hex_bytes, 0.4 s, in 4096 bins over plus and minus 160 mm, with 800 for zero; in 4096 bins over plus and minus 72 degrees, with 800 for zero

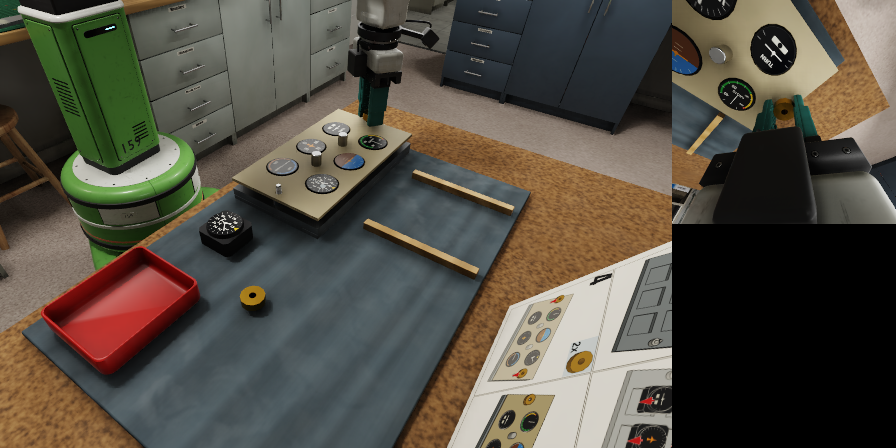R 76 354 709, -1 100 -1, -37 1 93, 28. Camera 421, 2 66 75, 100 -4 0

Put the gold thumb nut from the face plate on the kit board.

8007FF7EA800800800C6C
